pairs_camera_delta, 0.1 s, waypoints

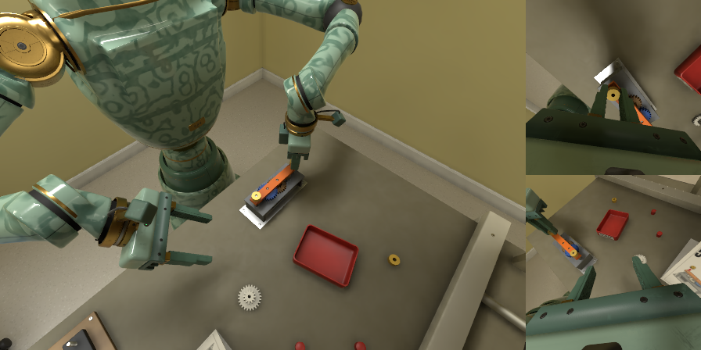R -105 112 423, 74 32 60, 12 81 -58, 66. L 84 -37 629, 1 58 81, -10 81 -58, 21. Base. Camera 588, 0 -58 -82

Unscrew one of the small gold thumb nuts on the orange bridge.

R: position x=+0 y=-1 z=+0 rotation rx=+0.1 ry=+0.0 rz=-0.8 | L: position x=+0 y=-3 z=+0 rotation rx=-0.3 ry=-17.3 rz=-23.9 grip=-4 | base forward=+0 left=+0 turn_left=+0.0
